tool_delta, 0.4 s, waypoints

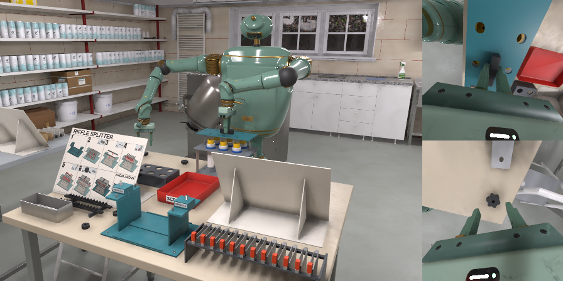R -379 588 2001, 0 100 0, -100 0 -7, 56. L 81 432 1718, 0 100 0, -44 -1 -90, 16. Base. Camera 663, 0 27 96, 100 -1 0

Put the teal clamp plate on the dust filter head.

R500500500 L499500503500500500484
